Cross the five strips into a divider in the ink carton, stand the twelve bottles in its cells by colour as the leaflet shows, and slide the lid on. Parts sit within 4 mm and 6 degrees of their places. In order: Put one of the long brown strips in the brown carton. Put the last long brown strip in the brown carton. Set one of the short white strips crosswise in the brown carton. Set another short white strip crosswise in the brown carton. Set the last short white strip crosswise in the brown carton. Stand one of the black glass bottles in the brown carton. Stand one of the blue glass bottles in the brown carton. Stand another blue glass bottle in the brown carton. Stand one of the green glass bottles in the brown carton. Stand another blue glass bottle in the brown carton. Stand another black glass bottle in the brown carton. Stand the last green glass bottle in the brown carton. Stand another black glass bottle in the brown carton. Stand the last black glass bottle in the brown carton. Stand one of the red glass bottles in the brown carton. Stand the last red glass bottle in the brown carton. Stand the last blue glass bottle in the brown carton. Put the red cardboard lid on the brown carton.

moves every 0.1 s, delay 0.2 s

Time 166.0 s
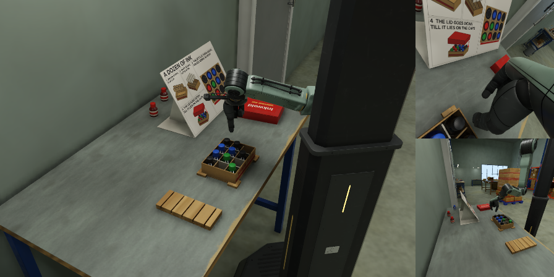C534 R521680540504600499506501600020t520529648i520584650m508553589r487549579e605636507

B532502555
B534502560
B535502559
B534502558
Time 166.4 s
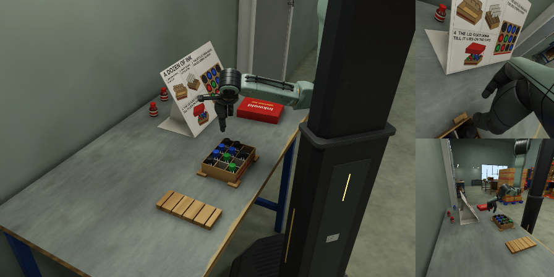C534 R511680540504600499491501600020t520529648i520584650m508553589r487549579e600636521

B532502555
B528501549
B524501541
B519501533
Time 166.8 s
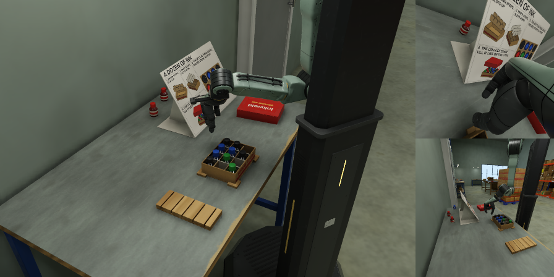C534 R499680539504600500473501596020t520529648i520584650m508553589r487549579e590636536

B513500522
B506500510
R501500500
hold
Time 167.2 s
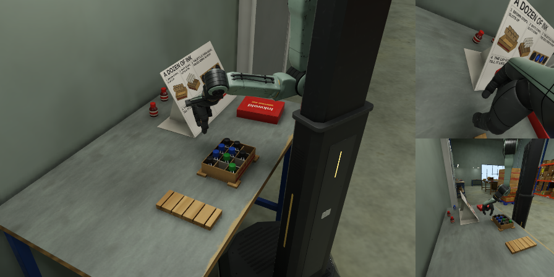C534 R492680537504600500463501593020t520529648i520584650m508553589r487549579e583636543

hold
hold
hold
R488500503
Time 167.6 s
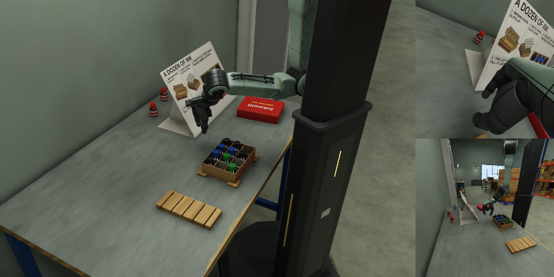C534 R492680537504600500463501593020t520529648i520584650m508553589r487549579e583636544

R475499504
R463499505500500499500
R454499508500500498500
R450498512501501498500
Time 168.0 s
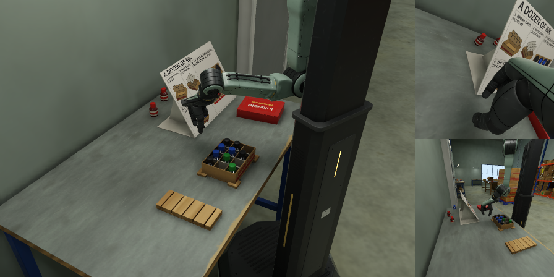C534 R487680538504600500463501593020t520529648i520584650m508553589r487549579e579636541

R449497514501501498500
R449496515501502498500
R450496517501503498500
R451495519500504498500
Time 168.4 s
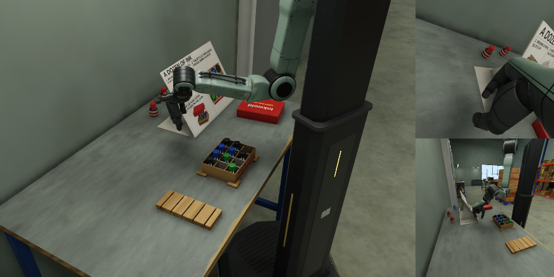C534 R466680543508600500464503593020t520529648i520584650m508553589r487549579e559636535

R452495521500506498500
R456497526500507498500
R463498532501508498500
R472500539501510498500
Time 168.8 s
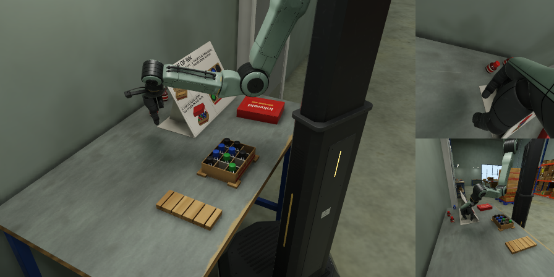C534 R444678551513599499471505595020t520529648i520584650m508553589r487549579e535630534

R481503544500512498500
R491505549500513498500
R499507552500514498500
R505508552500516499500
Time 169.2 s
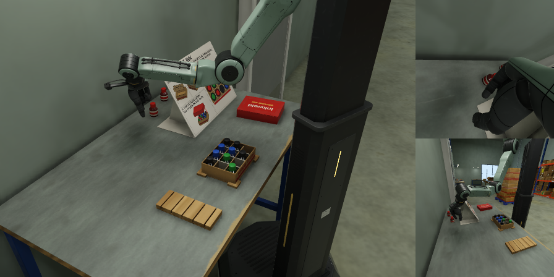C534 R431678568518598497486506599020t520529648i520584650m508553589r487549579e516620539

R508508552500516499500
R508509548500513498500
R508509543500510498500
R506508533500506500500
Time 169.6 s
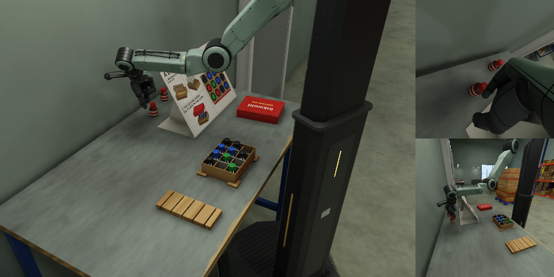C534 R433682591519598491509507599020t520529648i520584650m508553589r487549580e507613550

R504506522500503500500
R502503511
hold
hold
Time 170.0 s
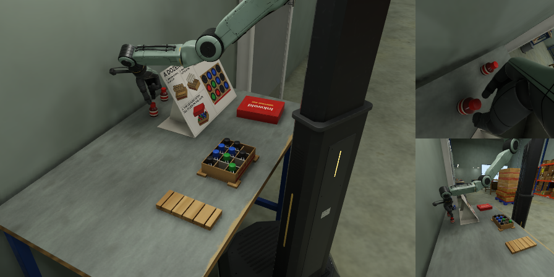C534 R435686606520597488520508598020t520529648i520584650m508553589r487549580e503608558

hold
R501506500
R501512500501500501500
R501514500
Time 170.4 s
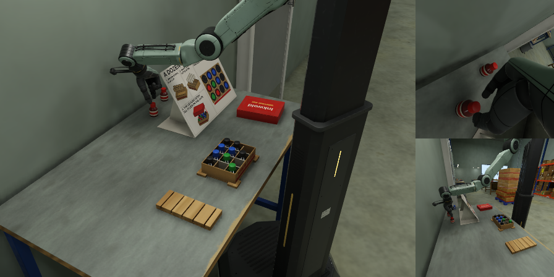C534 R435685607520597489520507598020t520529648i520584650m508553589r487549580e502607559

R501512500
R501506500
hold
hold
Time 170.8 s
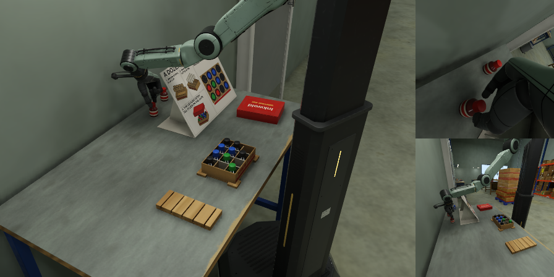C534 R436691607520597489520507598020t520529648i520584650m508553589r487549580e501606559

R500501500i500498500
Rt500504500i501494500
hold
Ri501494500
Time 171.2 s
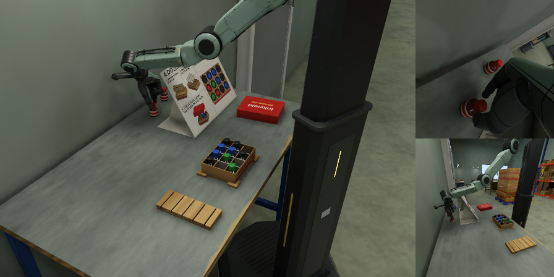C534 R436692607519598489520507598020t520529648i520583650m508553589r487549580e501606559

R500500500t500503500i500495500
Rt500503500i500495500
Rt500503500i500494500
Rt499500500i500498499
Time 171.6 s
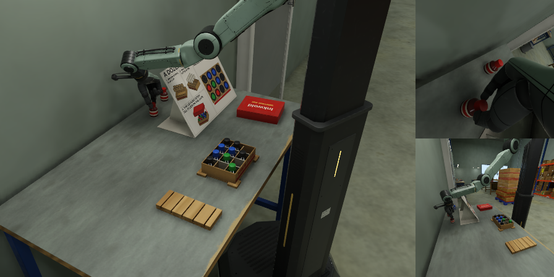C534 R436692607519598489520507598012t520533648i521576650m508553589r487549580e501606559

Rt500505499i501493498m500500499r500500499
Rt501512497i502488496m500499496r500500496
Rt502516496i503486496
R500499499m500500496r500500496
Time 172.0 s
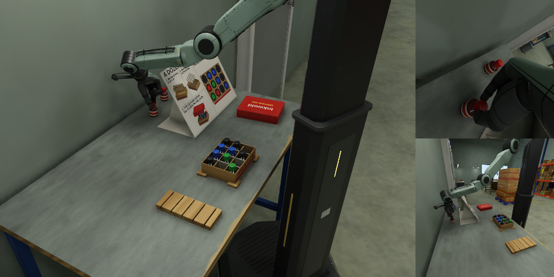C534 R436692607519598489520507598010t519534649i521574650m508553589r487549579e501606559

R499495496t501516496i502485495m500500496r500500497
R498490490500499500500t501515496m500500496r500500497
R496488479500496500500m500500496r500501497
R493488468500493500500t502515496m500500496r500501497
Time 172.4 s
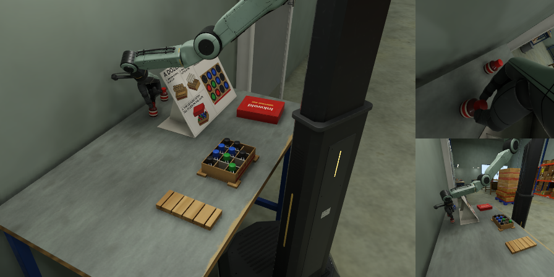C534 R436691606519598489520507598008t520536648i522573650m508552584r487549574e502607559

R491488461500488499500
R491487458500484499500m500500496r500501497
R494487456500482500500
R498487456500482500500
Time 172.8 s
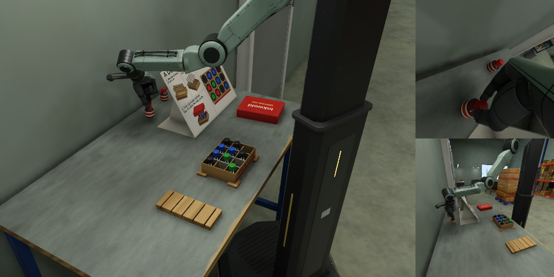C534 R433685593521598492509506599008t519536648i521573650m508552579r487550571e506612551

R505488457500482499500m500502499r500501498
R510489457499482500500
R517490458499482500500
R523490460500482499500
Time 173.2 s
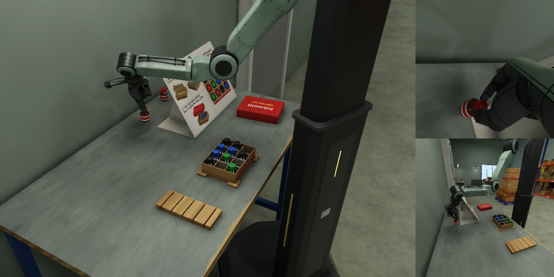C534 R432680574522597499481505598008t519536648i521573650m508553576r487551568e515620541

R527491462500482499500
R530492464499483499500
R531493464499483499500
R531492464499482499500
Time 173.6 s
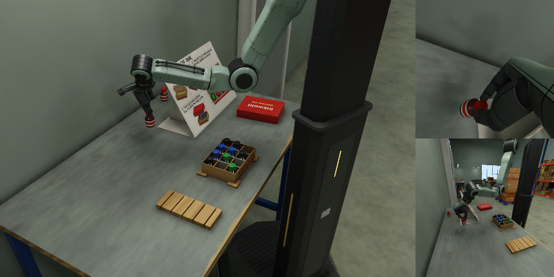C534 R441675556522597506454505589009t519536648i521573650m508554576r487551567e531629535

R530491464499483499500
R528491465499486499500
R523491470499491499500
R516493477499495499500
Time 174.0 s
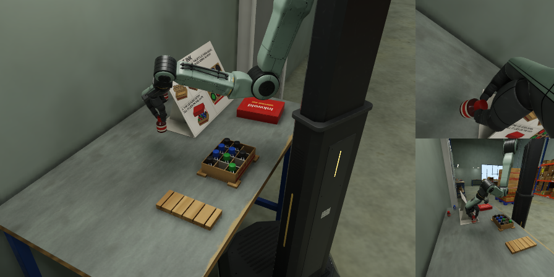C534 R454671540520597511432506573009t519536648i521573650m508554576r487551567e548634533

R508496488
hold
hold
hold
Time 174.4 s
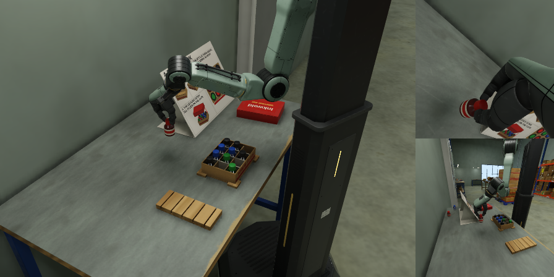C534 R462668530519597513425506566009t519536648i521573650m508554576r487551567e554635533

R500500500
B496500497
B488500491
B480500484
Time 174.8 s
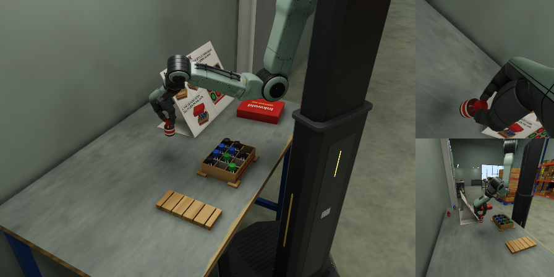C534 R462668530519597512425507566009t519536648i521573650m508554576r487551567e554635533

B472501477
B465501471
B458501467
B452502463
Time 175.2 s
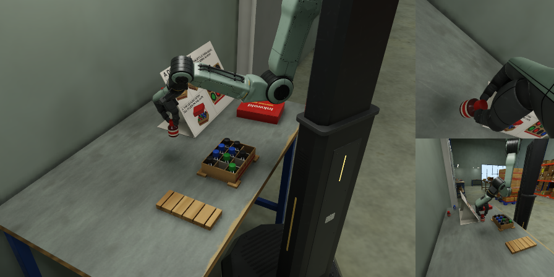C534 R467668529520597511428507569009t519536648i521573650m508554576r487551567e559635527

R500500500 B448502458
B444502457
B441503455
B440503453
